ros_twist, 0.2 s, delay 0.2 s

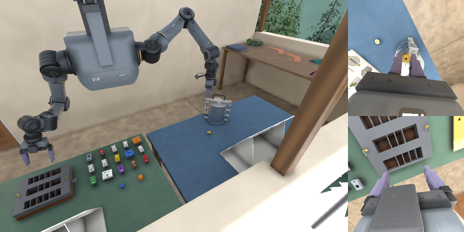R 249 -427 150, 17 -18 -97, -1 -98 18, 94. L 92 608 222, 0 -1 -100, -82 58 0, 23. Base. Camera 1008 37 835, -76 26 -60, 34 94 -3

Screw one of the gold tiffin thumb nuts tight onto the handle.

right_twist: {linear: {x: 0.000, y: 0.000, z: 0.000}, angular: {x: 0.00, y: 0.00, z: 0.00}}
right_gripper: {position: 0.094}
left_twist: {linear: {x: -0.006, y: 0.009, z: 0.003}, angular: {x: 0.01, y: 0.00, z: 0.03}}
left_gripper: {position: 0.000}
cmd_vel: {linear: {x: 0.000, y: 0.000}, angular: {z: 0.00}}
